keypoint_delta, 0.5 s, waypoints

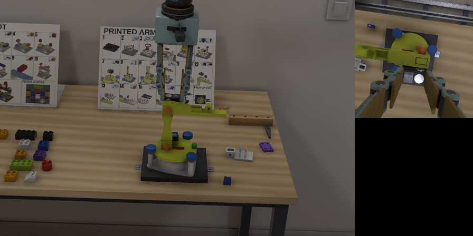R 13 764 1559, -2 100 1, -100 -2 1, 44. Base. Camera 1813, 2 48 88, 100 -4 0

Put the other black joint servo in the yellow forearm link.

R500509500510500500490499500
